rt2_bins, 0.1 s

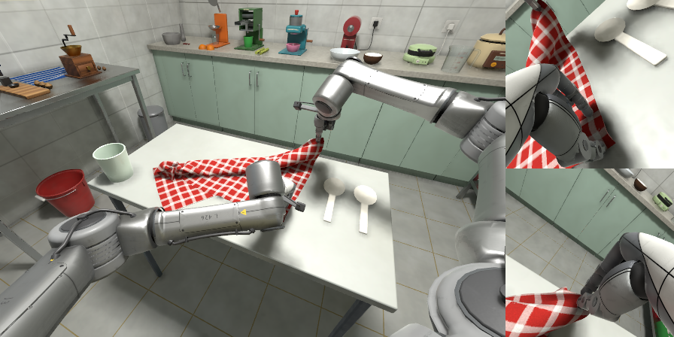R 674 -499 129, 6 -6 -100, 71 -70 8, 0, tips 17 41 134, 18 56 136, 7 48 68, -11 47 60. L 504 -276 16, 1 0 -100, -64 77 0, 23, tips 14 -24 134, 16 -78 135, 7 -47 80, -11 -44 71. Head -21 39. Camera 135 -34 533, 72 -28 -63, -36 -93 0

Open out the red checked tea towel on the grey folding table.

0 128 128 128 128 128 128 254 128 128 128 128 128 128 128 128 128 128 128 128 128 128 128 128 128 128 215 129 127 128 128 129 128 128 128 128 128 128 128 128 128
